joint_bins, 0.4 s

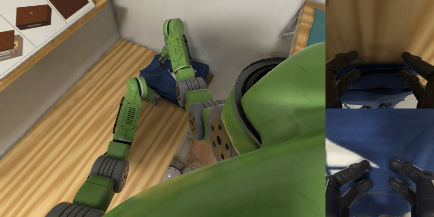R joints 20 32 16 56 139 123 86, 612 -386 876, 8 1 -100, 85 53 7, 31, tips 19 -24 146, 18 23 146, -18 23 146, -18 -23 146. L joints -42 15 22 66 154 92 46, 511 -199 845, 30 -30 -91, 84 54 10, 70, tips 18 43 147, 18 -43 147, -18 -43 147, -18 43 147. Torso joints 736. Base. Camera 89 -35 1563, 40 -24 -89, -51 -86 0

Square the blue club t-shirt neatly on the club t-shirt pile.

128 130 121 125 135 115 135 38 128 132 127 128 122 127 128 123 126 128 133 126 127 125 127 132 132 120 132 141 128 128 128 128 128 128 128 128 128 128 128 128 128 128 128 128
